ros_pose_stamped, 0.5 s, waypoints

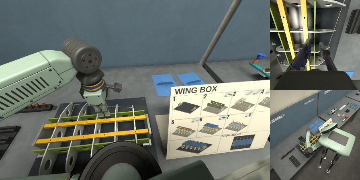R 482 34 105, -1 1 -100, 98 -19 -1, 26. Base. Head -17 49. Camera 230 -23 481, 63 -20 -75, -30 -96 0
pose: {position: {x: 0.4816, y: 0.0339, z: 0.1052}, orientation: {x: -0.770, y: -0.638, z: -0.001, w: 0.005}}
gripper: {position: 0.0257}
base: {forward: 0.0000, left: 0.0000, turn_left: 0.000}
head: {pan: -0.301, tilt: 0.849}

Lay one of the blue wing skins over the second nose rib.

pose: {position: {x: 0.5183, y: -0.1601, z: 0.0907}, orientation: {x: -0.756, y: -0.655, z: 0.000, w: 0.000}}
base: {forward: -0.0002, left: 0.0002, turn_left: 0.000}
